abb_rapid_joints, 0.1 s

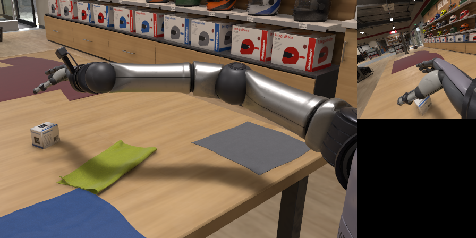R joints 103 51 75 58 28 46 -33, 731 -452 194, 93 -1 -37, 4 -99 13, 81, tips 13 -11 103, 18 88 105, 3 90 105, -11 90 102. Torso joints 617. Camera 338 458 473, 6 -92 -38, -100 -6 0
MoveAbsJ [103.2,50.8,75.3,57.9,27.6,45.9,-33.4], vmax, fine, tool0;
g_MoveTo 80.6;
Set_thumb [12.7,-10.8,102.8];
Set_index [17.9,88.0,104.6];
Set_middle [3.2,89.6,105.2];
Set_ring [-10.5,90.3,102.3];
Set_torso [616.7];

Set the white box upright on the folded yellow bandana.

MoveAbsJ [100.5,45.7,76.8,48.1,26.0,46.8,-24.5], vmax, fine, tool0;
Set_thumb [12.7,-10.9,102.7];
Set_index [17.9,88.8,104.3];
Set_middle [3.2,89.8,104.9];
Set_ring [-10.4,90.1,102.0];
